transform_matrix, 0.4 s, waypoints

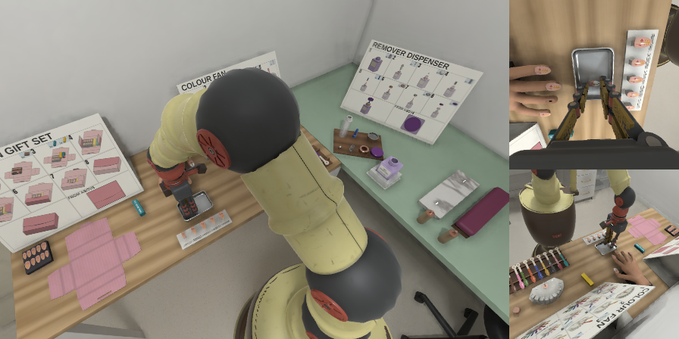R 488 237 831, 0 0 -100, -98 -21 0, 25. Camera 45 168 1590, 54 -21 -81, -36 -93 0
matrix: 0.207 -0.978 0.001 0.488 -0.978 -0.207 0.002 0.237 -0.002 -0.001 -1.000 0.831; gripper: 0.025

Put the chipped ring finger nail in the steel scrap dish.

matrix: 0.207 -0.978 0.000 0.488 -0.978 -0.207 0.001 0.236 -0.001 0.000 -1.000 0.827; gripper: 0.040
